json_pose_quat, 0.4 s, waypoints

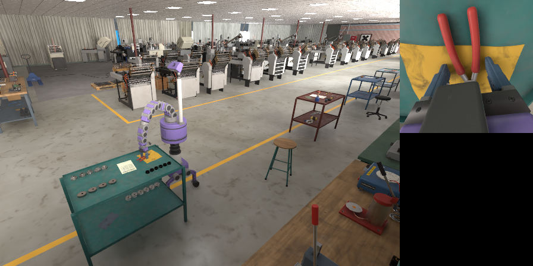R 515 238 14, 0 0 -100, 36 -93 0, 72. Base. Camera 1182 2221 1256, -53 -73 -43, -81 59 0
{"arm": {"position": [0.515, 0.238, 0.014], "rotation": [0.002, 0.983, 0.185, 0.001], "gripper": 0.072}, "base": [0.000, 0.000, 0.000]}

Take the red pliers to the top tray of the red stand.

{"arm": {"position": [0.516, 0.238, 0.016], "gripper": 0.032}}
